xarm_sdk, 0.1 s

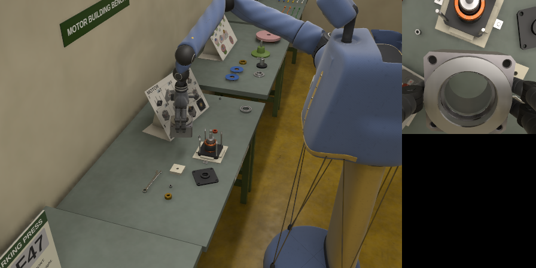R 753 -50 196, 2 0 -100, -12 99 0, 102, tips 0 -64 177, 15 60 178, -15 60 178. Base. Camera 417 1676 1319, 11 -82 -56, -99 -14 0
arm.set_servo_cartesian([753.4, -49.9, 196.1, -180.0, 1.2, -173.1])
arm.set_gripper_position(568)
arm.move_thumb(0.0, -63.9, 177.0)
arm.move_index(15.2, 60.1, 178.4)
arm.move_middle(-15.2, 60.4, 178.2)
base.move(0.0, 0.0, 0.0)

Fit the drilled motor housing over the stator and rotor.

arm.set_servo_cartesian([710.2, -56.9, 223.1, -180.0, 0.3, -176.9])
arm.set_gripper_position(486)
arm.move_thumb(0.0, -35.1, 175.0)
arm.move_index(15.2, 38.6, 177.3)
arm.move_middle(-15.2, 36.9, 177.0)
base.move(-0.1, -0.2, 0.0)
